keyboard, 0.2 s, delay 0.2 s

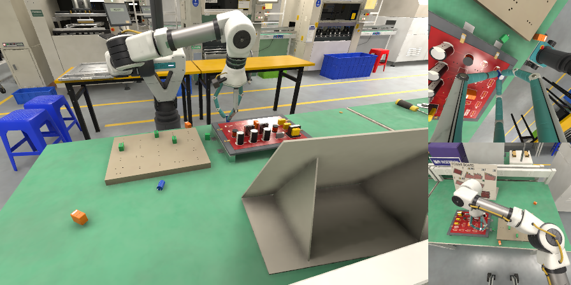R 52 337 734, -6 96 28, -24 -28 93, 12, tips 0 -11 199, 12 5 199, -13 5 199. Base. Camera 398, 0 53 85, 100 0 0

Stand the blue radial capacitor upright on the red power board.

> x12
